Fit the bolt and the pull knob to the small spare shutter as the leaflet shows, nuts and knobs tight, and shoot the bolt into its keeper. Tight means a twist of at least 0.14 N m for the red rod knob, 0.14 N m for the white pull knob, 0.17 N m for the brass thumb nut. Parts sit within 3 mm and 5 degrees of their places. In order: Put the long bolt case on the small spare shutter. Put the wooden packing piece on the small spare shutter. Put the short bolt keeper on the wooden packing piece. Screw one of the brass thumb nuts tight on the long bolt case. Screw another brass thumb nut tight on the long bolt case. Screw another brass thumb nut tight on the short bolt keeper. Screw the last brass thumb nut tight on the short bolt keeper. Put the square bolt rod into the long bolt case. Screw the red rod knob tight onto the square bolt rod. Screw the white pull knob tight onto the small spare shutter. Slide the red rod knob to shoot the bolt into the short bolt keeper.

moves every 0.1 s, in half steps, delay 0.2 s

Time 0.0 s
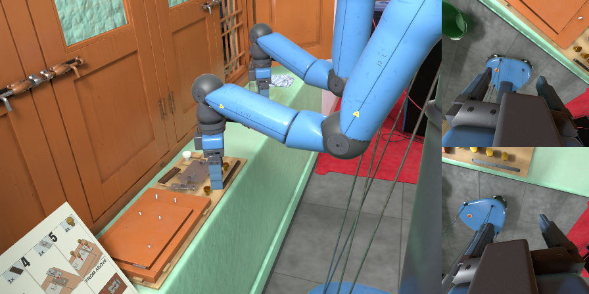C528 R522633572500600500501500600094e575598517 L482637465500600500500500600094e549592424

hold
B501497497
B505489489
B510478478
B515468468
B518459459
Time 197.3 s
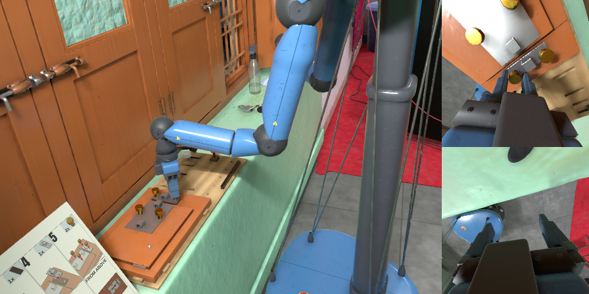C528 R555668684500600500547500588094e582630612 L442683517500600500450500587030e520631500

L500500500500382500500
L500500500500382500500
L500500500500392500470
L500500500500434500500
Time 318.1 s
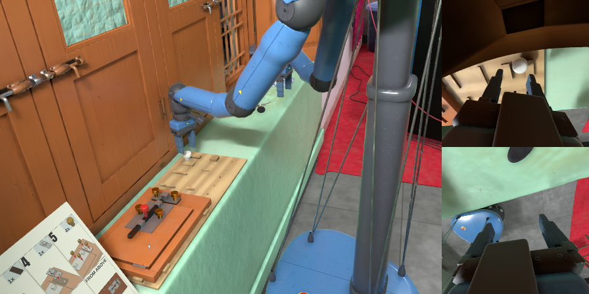C528 R555669684500600500547500588094e582630612 L446685595500600499567501574050e500612538

hold
hold
L500512500
L500522500
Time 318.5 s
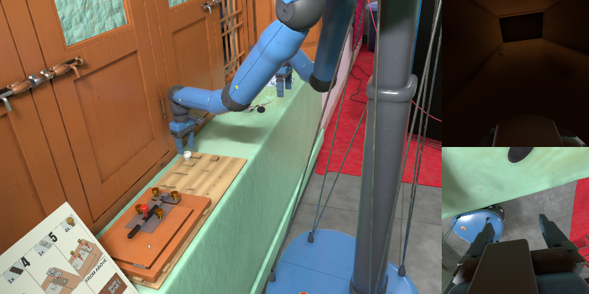C528 R555668684500600500547500588094e582630612 L445686596499600500565500576050e499612539

L501524498
L500518500
L500512500
L502508501
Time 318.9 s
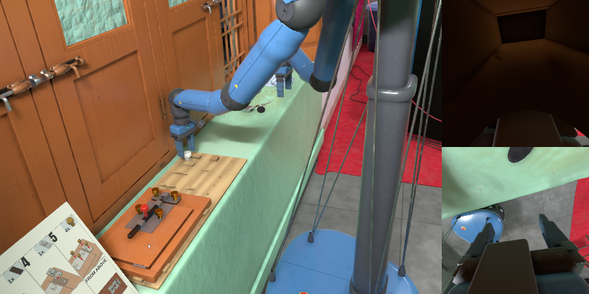C528 R555668684500600500547500588094e582630612 L445691596500600500565500576050e498611539

hold
hold
L500500500500500500460
L501500498501500498460
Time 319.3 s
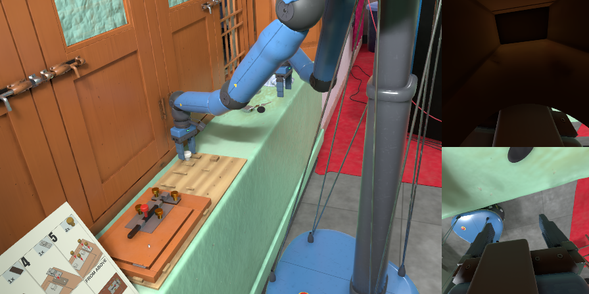C528 R555668684500600500547500588094e582630612 L446692596499600500565500576050e498610540

L500498500500500500460
hold
L500500500
L501500498500500500464
hold
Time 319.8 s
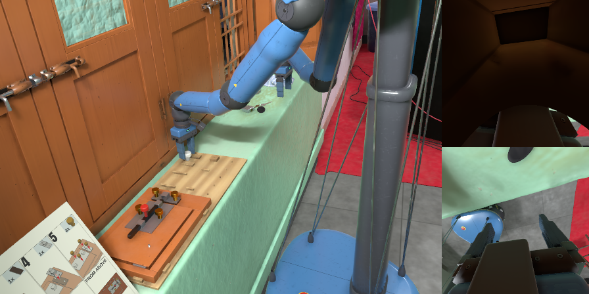C528 R555668684500600500547500588094e582630612 L446692596499600500565500576034e498610540

hold
L500500500
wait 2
L499486497500498500500
L497472488500494500500
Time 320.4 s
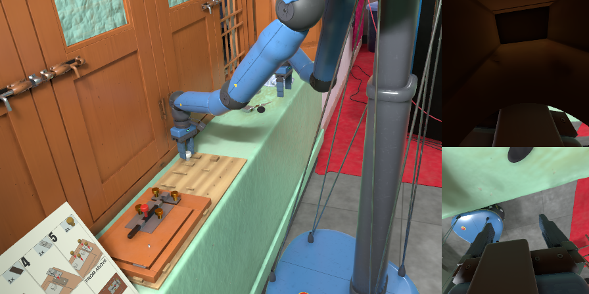C528 R555668684500600500547500588094e582630612 L446692596500600500565500576034e498610540

L493464457500478500500
L490464423501458498500
L490468399501438498500
L488472388498422499500
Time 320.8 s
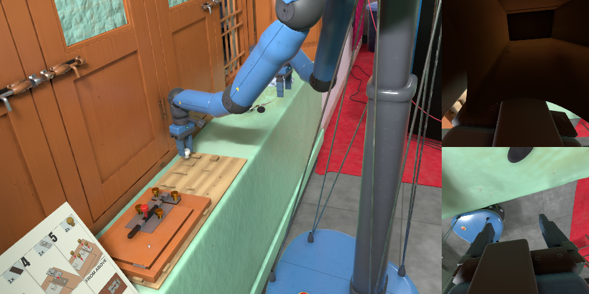C528 R555669685500600500547500588094e582630612 L444686590499600500555500583034e502617532

L485474384498410499500
L483474384498404499500
L485478386498400499500
L487480391500398500500
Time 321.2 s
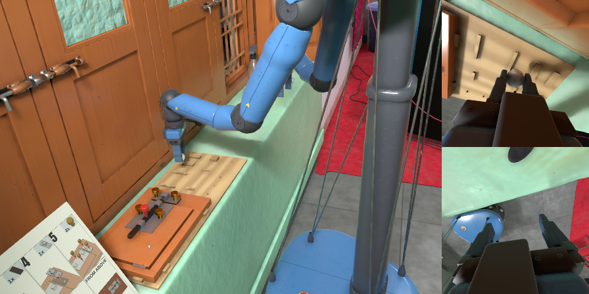C528 R555668684500600500547500588094e582630612 L441680565500600501497499600034e507625517

L485482395500398500500
L486486398498400499500
L487488400498400499500
L489490401500400500500
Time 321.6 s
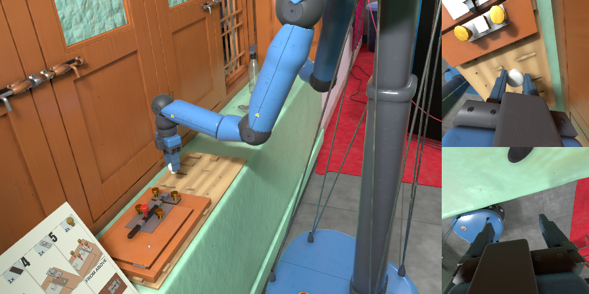C528 R555668684500600500547500588094e582630612 L438675542500600501428499570034e511628508

L488490403500400500500
L486492402498400499500
L485492400498400499500
L487492396500400500500
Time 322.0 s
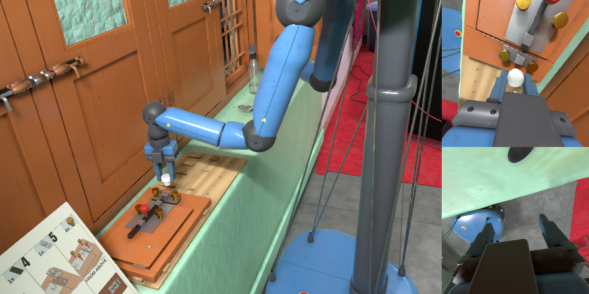C528 R555668684500600500547500588094e582630612 L435673520500600501400500501034e512629501

L487492391500402500500
L485494386498402499500
L486498382498402499500
L489506381497406501500
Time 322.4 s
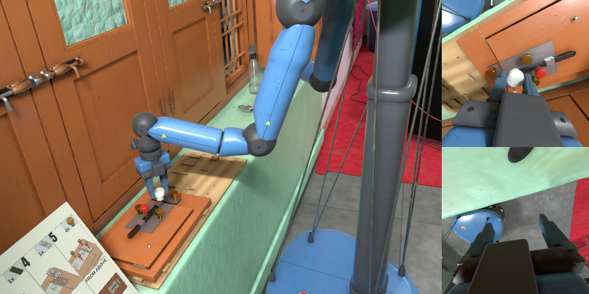C528 R555668684500600500547500588094e582630612 L432672496500600501427501431034e510629495

L487520385497416501500
L485532395498428499500
L490540428500450500500
L495540463499470502500
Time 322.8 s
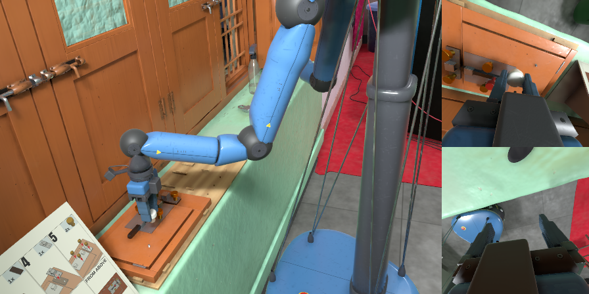C528 R555668684500600500547500588094e582630612 L430675471500600501487501401034e506627487

L498524486497486501500
L499506497
hold
hold
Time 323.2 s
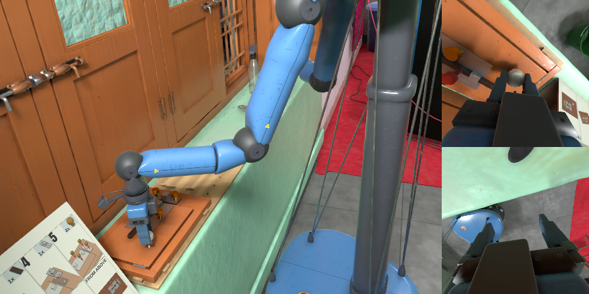C528 R555668684500600500547500588094e582630612 L428681463500600500508500400034e505626485

L501502498
L503506499
L503508499
L501508498
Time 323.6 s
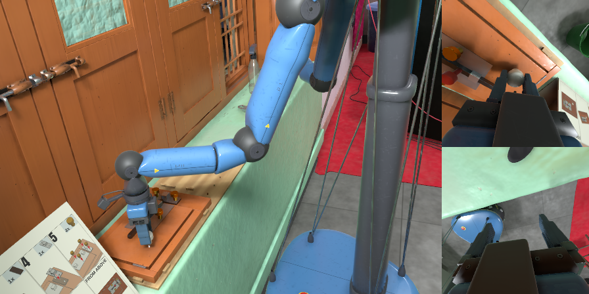C528 R555668684500600500547500588094e582630612 L429682463500600500507500400034e505626486

L501508498
L500508500500508500500
L500506500500550500500
L500506500500594500500
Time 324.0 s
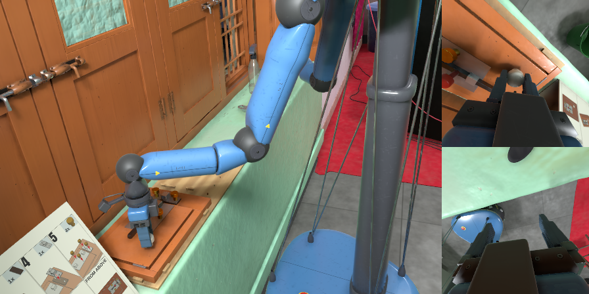C528 R555668684500600500547500588094e582630612 L429684463500600500507500400034e505626485

L500506500500614500500
L500506500500620500500
L500506500500620500500
L500504500500618500500
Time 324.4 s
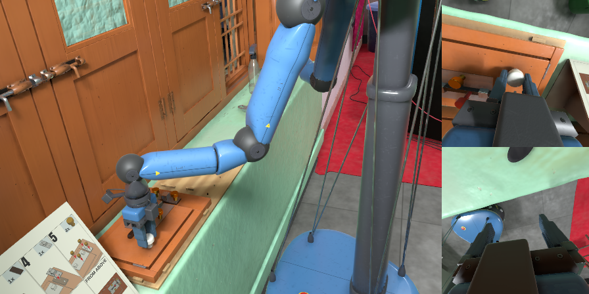C528 R555669684500600500547500588094e582630612 L429684463500600500441500419034e505626485

L500506500500620500500
L501506498500620500500
L500506500500618500500
L500506500500618500500
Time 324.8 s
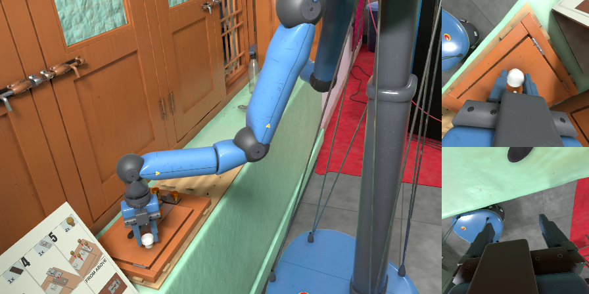C528 R555668684500600500547500588094e582630612 L429684463500600500400500496034e506626485

L500506500500620500500
L500506500500620500500
L500506500500620500500
L500506500500620500500
